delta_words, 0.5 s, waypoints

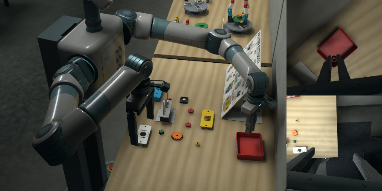R -48 970 1022, 0 100 0, -40 0 -92, 128. L 402 1235 1270, 0 100 0, -68 0 -74, 17. Base. Camera 1333, -3 63 78, 100 5 0

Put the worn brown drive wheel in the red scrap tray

R right 0 L left 7 down 51 away 3 tipaway 0 close 9 B500500500
